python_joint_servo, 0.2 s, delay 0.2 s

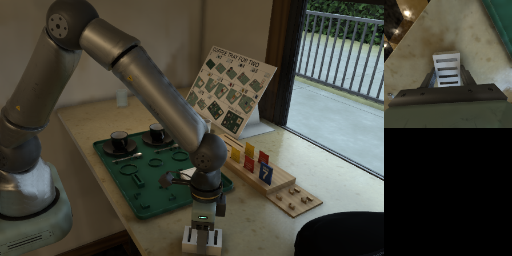R joints 47 28 -3 106 2 46 -13, 366 -374 21, 0 0 -100, 60 80 0, 56. Torso joints 521. Base. Camera 39 -835 566, 48 77 -43, 86 -51 3
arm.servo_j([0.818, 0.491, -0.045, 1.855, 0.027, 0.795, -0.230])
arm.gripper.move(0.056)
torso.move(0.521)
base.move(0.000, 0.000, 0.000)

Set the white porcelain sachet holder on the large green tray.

arm.servo_j([0.799, 0.398, -0.026, 1.922, 0.011, 0.821, -0.269])
arm.gripper.move(0.046)
